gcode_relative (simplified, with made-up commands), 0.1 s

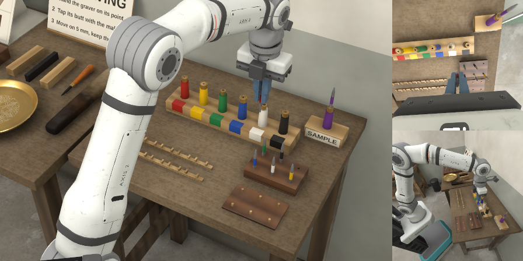R 456 -401 179, 0 0 -100, -59 -81 0, 6. Base. Camera -566 -135 1039, 73 -8 -68, -12 -99 -1

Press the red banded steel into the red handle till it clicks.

G91 G1 X17.2 Y16.9 Z-1.5 A0.0 B0.0 C0.0 S0.4
